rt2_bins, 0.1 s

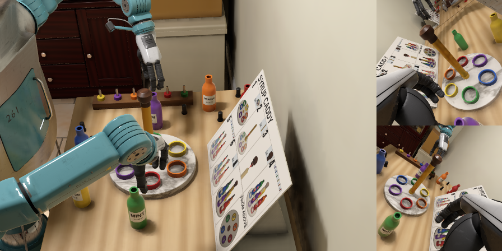R 510 -145 247, 0 0 -100, 11 99 0, 59, tips 15 10 124, 21 84 125, 4 84 125. L 378 289 181, 0 0 -100, -64 77 0, 53, tips 15 -13 124, 24 -81 125, 6 -81 125. Base. Camera 790 -874 1026, -20 74 -64, 97 23 -4

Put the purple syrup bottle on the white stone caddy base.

0 128 128 128 128 128 128 96 128 128 128 128 128 128 128 128 128 128 130 121 128 129 130 116 128 128 128 128 128 128 128 128 128 128 128 128
